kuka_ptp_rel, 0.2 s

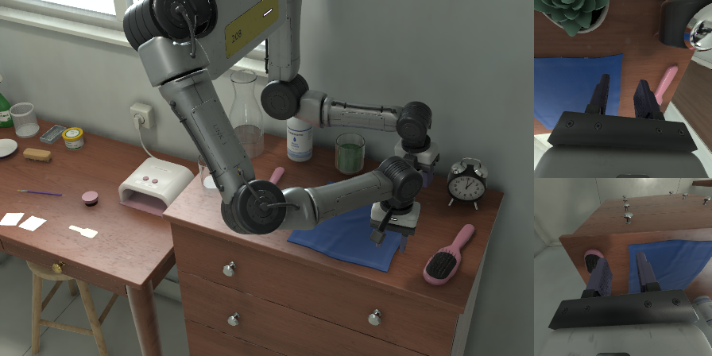R joints 35 14 -67 83 -142 87 -43, 447 -34 1097, -1 0 -100, -98 -20 1, 40. L joints -2 -8 8 98 -13 -86 77, 403 249 1063, 13 11 -99, 99 -8 12, 40. Torso joints 752. Base. Camera 818 -1143 2173, -41 67 -62, 86 51 -3

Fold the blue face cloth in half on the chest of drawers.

R: PTP_REL {A1 -2.71, A2 -3.12, A3 -1.22, A4 -4.29, A5 -3.87, A6 -3.49, A7 5.98}
L: PTP_REL {A1 2.28, A2 -0.67, A3 3.55, A4 -3.60, A5 2.51, A6 -2.99, A7 1.51}
